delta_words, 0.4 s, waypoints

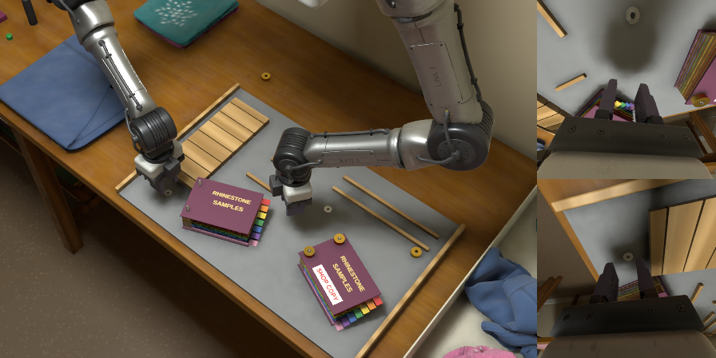R -228 1304 933, 0 100 0, 64 0 76, 30. L 54 1286 862, 0 100 0, 24 0 -97, 30. Base. Camera 2185, 0 81 58, 100 0 0

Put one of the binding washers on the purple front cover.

R right 2 down 6 away 1 tipaway 0 L right 79 down 20 away 29 ccw 6 B500500500
